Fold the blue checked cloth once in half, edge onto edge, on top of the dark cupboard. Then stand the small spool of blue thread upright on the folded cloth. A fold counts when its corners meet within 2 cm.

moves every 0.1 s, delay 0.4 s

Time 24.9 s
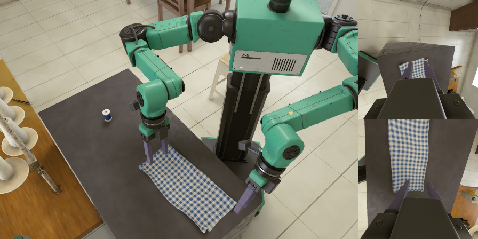C552 R484695363503598481426489434048e466649446 L542692323469591472432458440028e624623379

R525509463498500496500 L525495512504500495500
R526510462498500496500 L527496512505500495500
R526511462497500496500 L528496512506500495500
R524512467498500496500 L529497512505500494500
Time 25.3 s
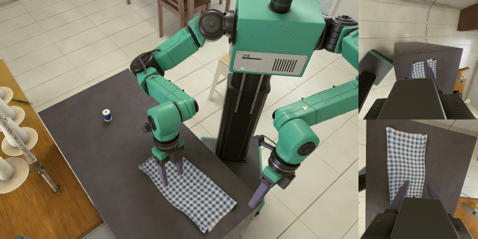C552 R495697348508598481426493433048e475661427 L551690326474594477430466437028e630620380

R521512473498500496500 L528498512505500495500
R517511480498501497500 L524498511504500496500
R513509487498501497500 L519498510503500496500
R507505494 L512499507502500497500
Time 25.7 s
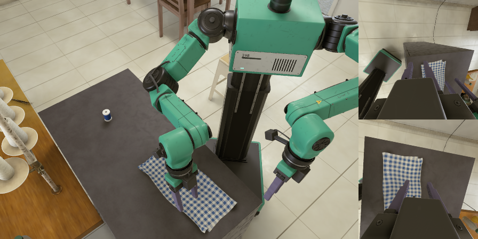C552 R507702328515597480426497433048e487663412 L564689332482597484428476435028e636617382

hold
R499501501
hold
hold
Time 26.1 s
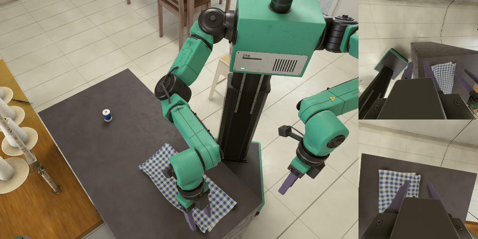C552 R515707318520596479426500432048e495662405 L574688336488599490427484434028e642616384

hold
L500500501
R500499501 L499500500
hold
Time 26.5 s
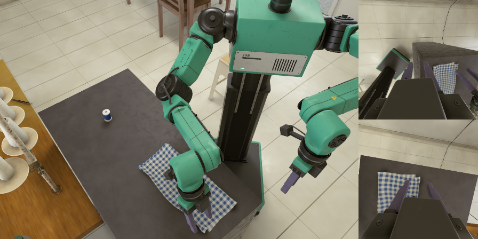C552 R515708318520595478426500433048e496663405 L575688336489599490426486434028e643616384

hold
hold
hold
R502508501499500500484
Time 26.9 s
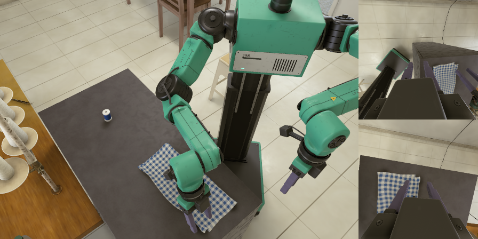C552 R515708318520595478426500433048e496663405 L575688336489599490426486434028e642616384

R503517501
R503519500
R503517498
R503513498
R503508500
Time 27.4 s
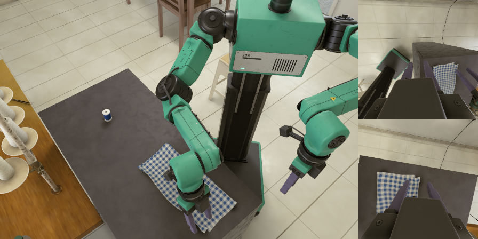C552 R516709318520595477426500433048e496663405 L575688336489599490426486434028e642616383

R502503501499500499500
hold
R500500501500500500500
R500500501
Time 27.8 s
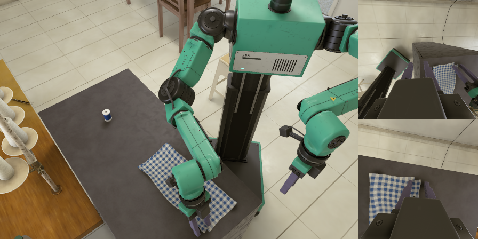C552 R517717316520595477426500433032e498665405 L575688336489599490426486434028e642616383

hold
hold
hold
R501501501
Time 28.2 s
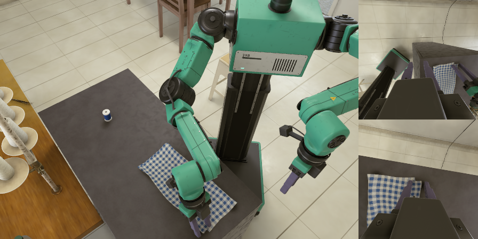C552 R517718316521595477426500433032e499666405 L575688336489599490426486434028e642616383

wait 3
R501501501500500500492
R502501502
R503501504500500500484
R504501505
R504501504500500500492
R504502505
R504502505500500500495
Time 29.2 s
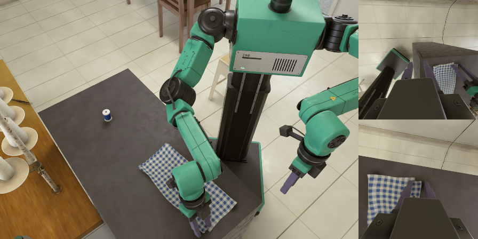C552 R517718316521595477426500433027e499666405 L575688336489599490426486434028e642616383

R504502505
R504502505
hold
hold
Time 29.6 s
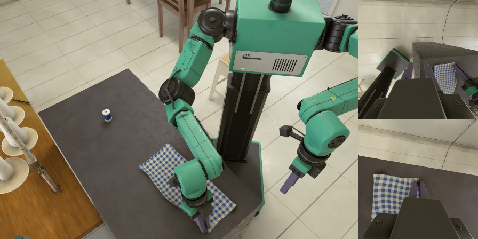C552 R519718318521595477426500433006e498667406 L575688336489599490426486434028e642616383

hold
R500494502
R501488503501500501500
R503482504
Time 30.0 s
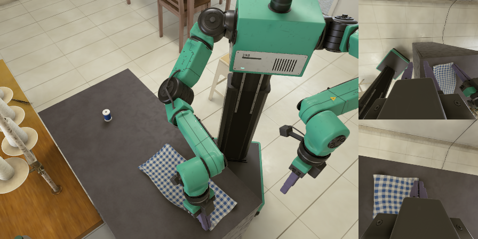C552 R520718319521595476426500433001e497668407 L575688336489599490426486434028e642616383

R506481506
R509487508
R512497509
R510508508
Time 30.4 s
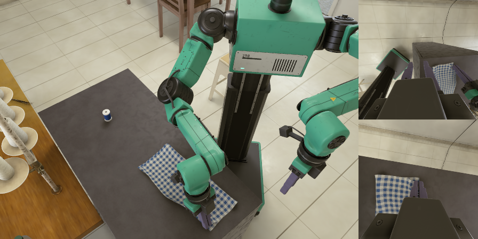C552 R520715319521595477426500433001e497667407 L575688336489599491426486434028e642616383

R506515505
R503514503
R501509502500500500513
hold
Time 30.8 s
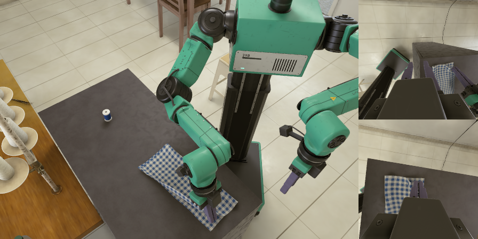C552 R524712322520595477426500433001e496667408 L575688336489599490426486434028e642616383

R501500501
hold
R499499500500500500511
R494499496499500500500
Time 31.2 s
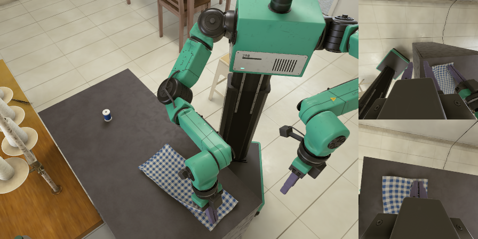C552 R525717323520595478426500433001e496669409 L575688336489599491426486434028e642616383

R490499492498500501500
R489499490498500503500
R489499490497500504500
R490497491496500504500
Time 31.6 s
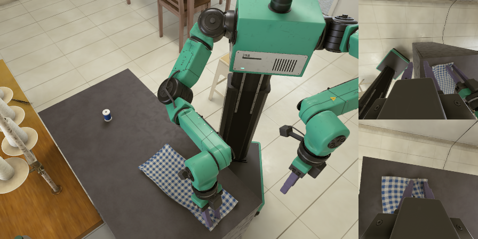C552 R525717322520595478426500433025e497669409 L575688336489599490426486434028e642616383

R491496493495500505503
R494491496495500505500
R497485499495500505500
R497479498496500504500
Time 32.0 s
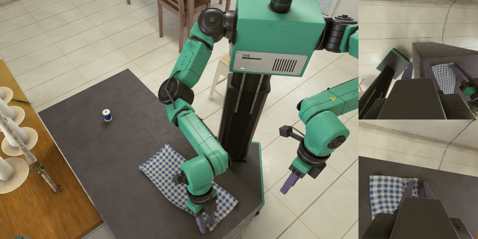C552 R520717318517595474426494433025e497668407 L575688336489599490426486434028e642616383

R495477497498500502500
R497484497
hold
hold
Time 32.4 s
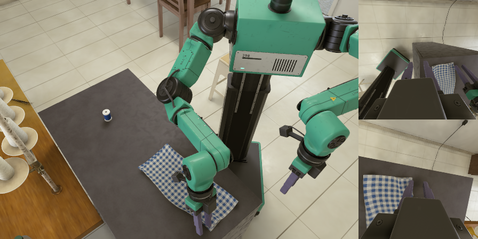C552 R517712315510594467427484433025e496667407 L575688336489599490426486434028e642616383

hold
R500499502
hold
hold
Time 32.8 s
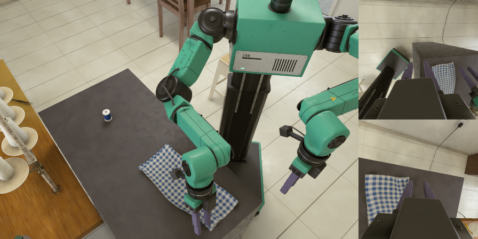C552 R516707314509594466427483433028e496665406 L575688336489599491426486434028e642616383

hold
R495492508500500500504
R489485517501501500510
R482483525502503500500
R477483531504505500505
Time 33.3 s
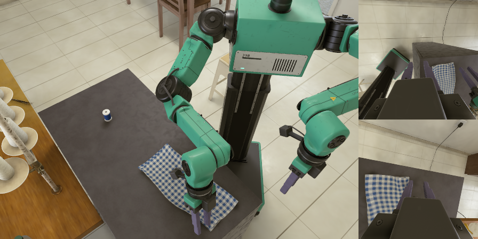C552 R516707314509594466427483434028e496665406 L575688336489599490426486434028e642616383

R473484535505505500500
R472486536505505500505
R472488537505505500500
R471490538505504500504
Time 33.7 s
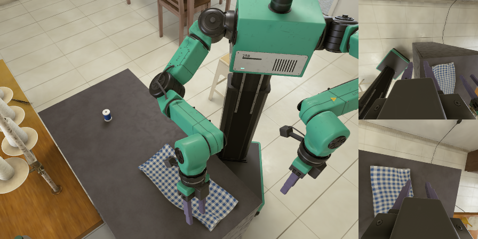C552 R510701322507594468425484436043e490665411 L575688336489599491426486434028e642616383

R471492539505504500500e477489529
R471493539504504500505
R471493539504504500500
R471495540504504500503
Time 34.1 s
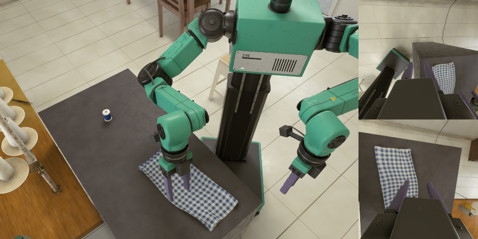C552 R497696337505596473420488441052e480664421 L575688336489599491426486434028e642616383

R471496539504504500500
R472497537504504500500
R477497531504503500500
R485497524503502500500e496436521
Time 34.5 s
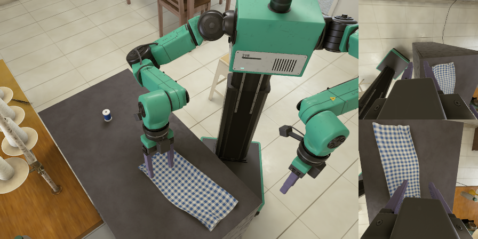C552 R484693354503597477417490445060e470658436 L574688336489599491426486434028e642616383

R491498516e501447513
R496498508501501500500e502478505
Re500498500
hold
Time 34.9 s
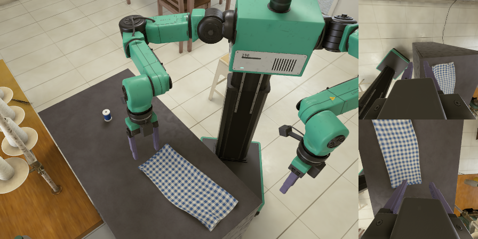C552 R473692368502598482414493449060e464641452 L574688336489599491426486434028e642617383

hold
hold
hold
R502498502
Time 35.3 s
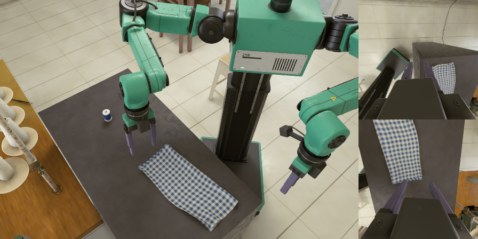C552 R472692370502599483414493450060e464627455 L575688336489599491426486434028e642616383

R502498502
hold
R501499502
hold
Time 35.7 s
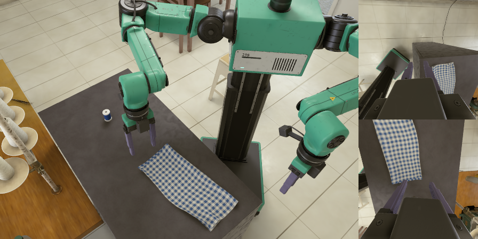C552 R471692371502599483414493450060e464627455 L574688336489599490426486434028e642616383

hold
R494499512500501500500
R484499524501503500500
R476498533502504500500
R473500538503504500500
R471501540504504500500
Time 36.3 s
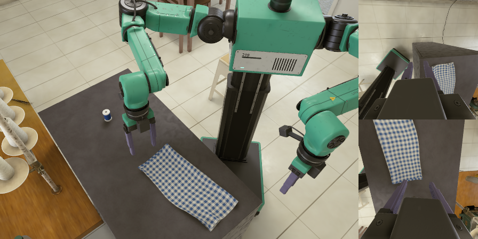C552 R472692371502599483414493450060e464627455 L574688336489599490426486434028e642616383

R470502540504504500500
R469503539504504500500
R469504540504505501500
R470506540505505501500
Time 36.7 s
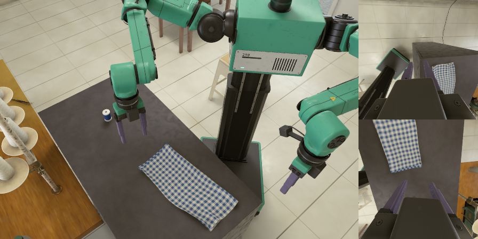C552 R462692384502599486411495454060e470611464 L575688336489599491426486434028e642616383

R471508540505505501500
R473509537505506500500
R476510533505505500500
R481511526504503501500
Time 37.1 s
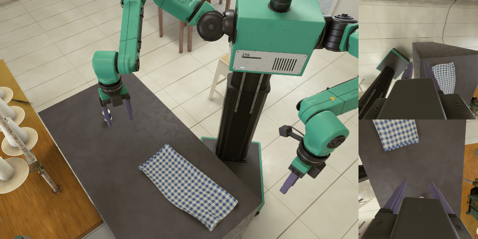C552 R448694401501600491408497460060e474605471 L574688336489599491426486434028e642616383

R487509519502502501500
R494504511
R499500504
hold
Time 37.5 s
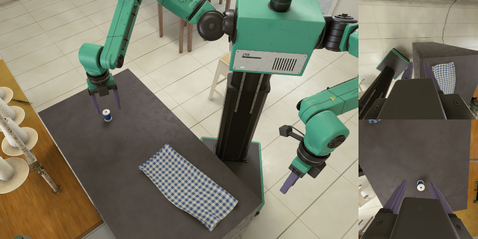C552 R436698417501600498405500468060e475605473 L575688336489599490426486434028e642616383

hold
hold
hold
R501500500
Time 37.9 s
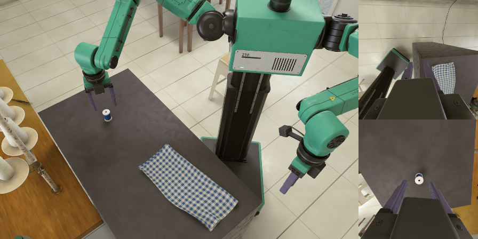C552 R432701422501600499405500469060e475606473 L574688336489599490426486434028e642616383

R501500499
R501499499
hold
hold
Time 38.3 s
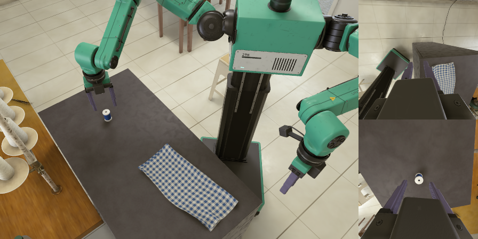C552 R432701422500600499405500469060e475606473 L574688336489599490426486434028e642616383

R500506502500500500495
R499513503500500500492
R499519503
R500522503500500501500
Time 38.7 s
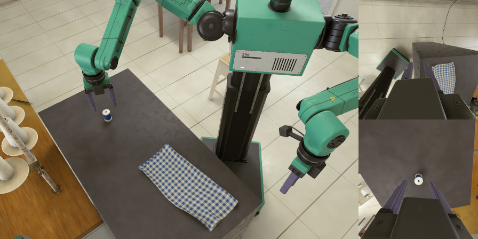C552 R431701421500600499405500469060e474606472 L575688336489599490426486434028e642616383

R500521502
R501517501
R501512501
R501508501
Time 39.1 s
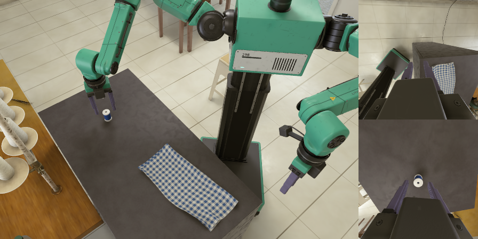C552 R431708422501600500405500469052e473608471 L575688336489599490426486434028e642616383

R501504501
hold
hold
R501499501501500500460
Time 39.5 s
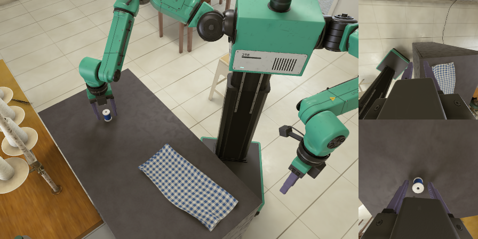C552 R431716422500600500405500469052e471611469 L574688336489599490426486434028e642616383

R501499501501500500460
R501499501500500500460
R501499501499500500473
R501497501
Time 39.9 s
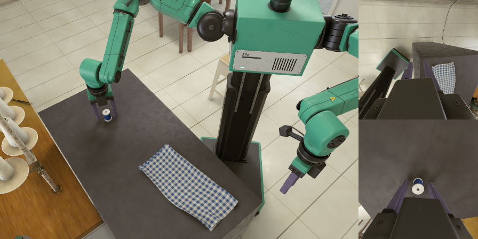C552 R431716422500600500405500469052e470612468 L575688336489599490426486434028e642616383

R502491501
R502483501
R501475501
R501471501
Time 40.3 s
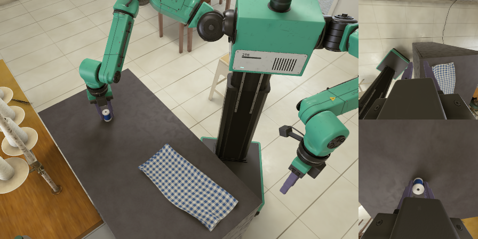C552 R430716422500600500405500469026e470612468 L574688336489599490426486434028e642616383

R502480501
hold
hold
hold
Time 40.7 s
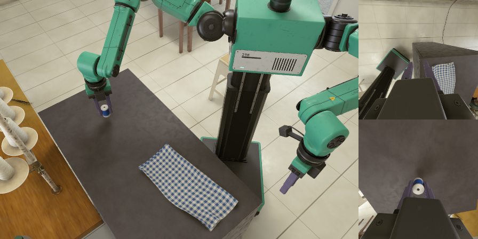C552 R430708422500600500405499469026e472609470 L574688336490599491426486434028e642616383

hold
R509496493
R517493486
R523492480
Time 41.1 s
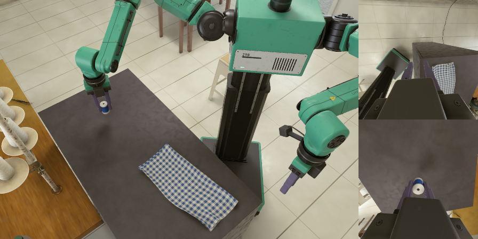C552 R431705423500600500405500469026e473608472 L575688336489599490426486434028e642616383

R527492475
R532493471
R534494469500500500500e496503488
R535495468e495505486
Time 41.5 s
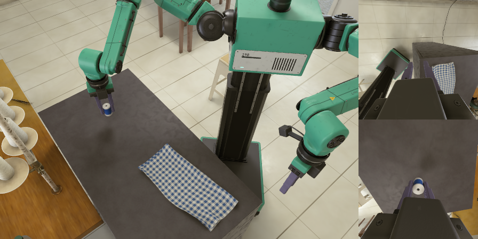C552 R435704418500600500405500469026e474607471 L574688336489599490426486434028e642616383

R536496467
R536497468
R535498468
R536499467
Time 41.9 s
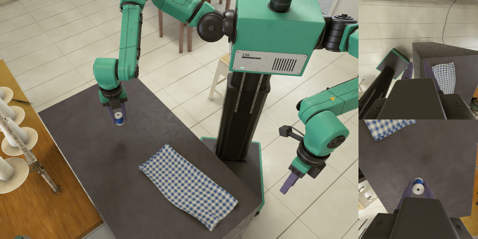C552 R449701404499600501405499469026e473607468 L574688336490599490426486434028e642616383

R535500468499499500500
R529501473
R522502480e495575484
R519502483e504574481
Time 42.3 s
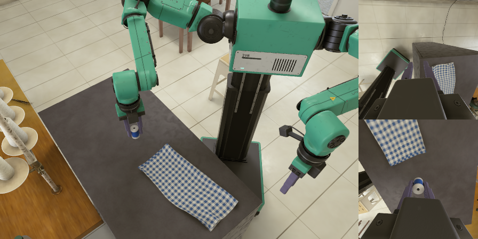C552 R464700389499600501405500469026e468614461 L575688336489599490426486434028e642617383

R523503480500500500500e512561471
R531506473e518547461
R536509468e519531459
R536512467e517516462
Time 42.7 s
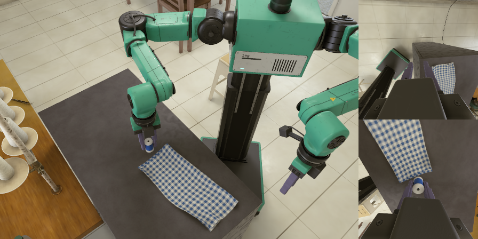C552 R476701378500600500405500469026e464639453 L574688336489599490426486434028e642617383

R532515472e515509469
R525518479e514509477
R517519486
R510518492
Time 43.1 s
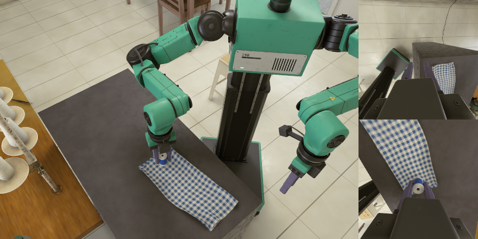C552 R488704365500600501405500469026e470659438 L575688336490599490426486434028e642616383

R506515496
R503510499
R501505501
R501502501
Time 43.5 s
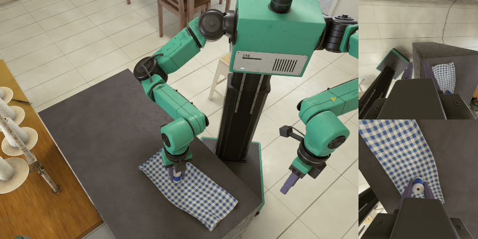C552 R498712356500600501405500469026e476664427 L575688336489599490426486434028e642616383

hold
hold
hold
R500502502500500500523
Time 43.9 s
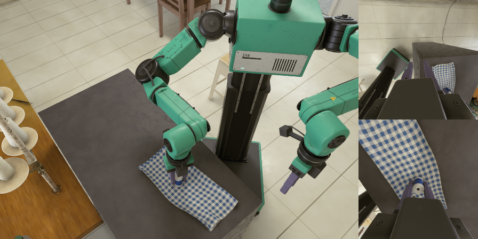C552 R499716355500600500405500469026e478665426 L575688336489599490426486434028e642616383

R500501502500500499529
R500494502
R500482501
R501469501
R501461503e494481493
R502456508e488471496
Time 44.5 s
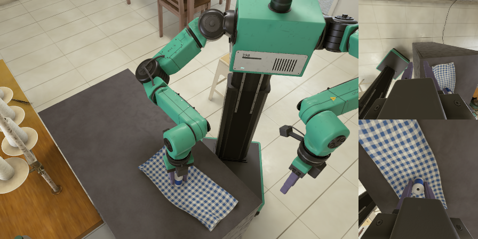C552 R499716355500600500405500469044e478666426 L575688336489599490426486434028e642617383

R504456514e487468500
R506461520e488471505
R506470522e489477510
R504483516e494486506
